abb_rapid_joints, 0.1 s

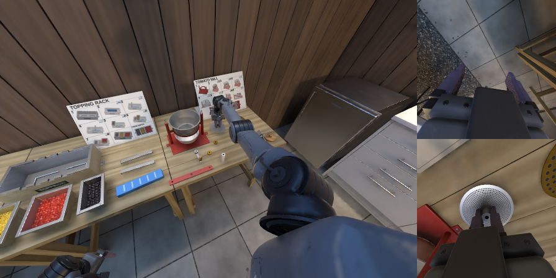R joints 35 53 46 23 -19 -83 19, 331 -840 825, 0 0 -100, -91 -42 1, 20. L joints 30 -9 -20 70 10 -101 12, 568 59 800, 0 0 -100, 0 -100 0, 94. Torso joints 402. Base. Head -74 48. Camera 182 -76 1534, 19 -64 -74, -96 -28 0
T_ROB_R: MoveAbsJ [35.0,53.0,45.9,23.3,-19.3,-83.4,19.1], vmax, fine, tool0;
T_ROB_R: g_MoveTo 19.7;
T_ROB_L: MoveAbsJ [29.6,-9.4,-19.8,70.1,9.9,-101.2,12.0], vmax, fine, tool0;
T_ROB_L: g_MoveTo 94.0;
Set_torso [402.3];
Set_base [0.0,0.0,0.0];
Set_head [-73.9,48.0];

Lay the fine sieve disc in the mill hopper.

T_ROB_R: MoveAbsJ [34.8,52.8,46.8,25.6,-20.7,-85.6,20.2], vmax, fine, tool0;
T_ROB_R: g_MoveTo 0.1;
T_ROB_L: MoveAbsJ [29.7,-9.4,-19.8,70.0,9.9,-101.1,12.0], vmax, fine, tool0;
Set_base [0.0,-0.1,0.0];
Set_head [-73.7,48.0];
